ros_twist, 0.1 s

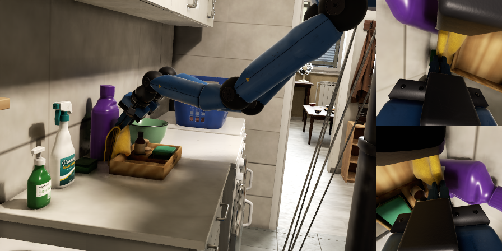R 735 -218 179, 61 0 -79, 79 0 61, 8. L 736 -118 178, 58 -30 -76, -80 1 -60, 8. Base. Camera 252 1357 479, 16 -97 -18, -98 -17 7

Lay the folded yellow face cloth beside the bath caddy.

right_twist: {linear: {x: -0.027, y: 0.005, z: -0.034}, angular: {x: 0.00, y: 0.00, z: 0.00}}
right_gripper: {position: 0.005}
left_twist: {linear: {x: -0.035, y: -0.009, z: -0.030}, angular: {x: 0.00, y: 0.00, z: 0.00}}
left_gripper: {position: 0.006}
cmd_vel: {linear: {x: 0.000, y: 0.000}, angular: {z: 0.00}}
